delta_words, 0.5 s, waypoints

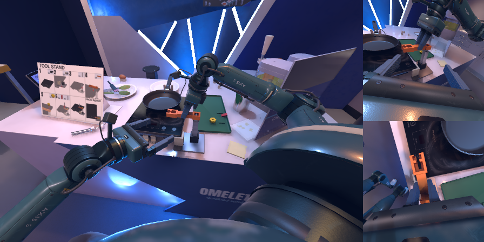R 13 330 444, -33 94 5, 16 0 99, 21. L -78 303 317, 68 19 71, 72 1 -69, 110. Base. Head -34 40. Camera 494, 0 64 77, 100 0 0

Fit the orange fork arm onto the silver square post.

R left 1 down 13 tipaway 0 close 21 L right 0 B500500500
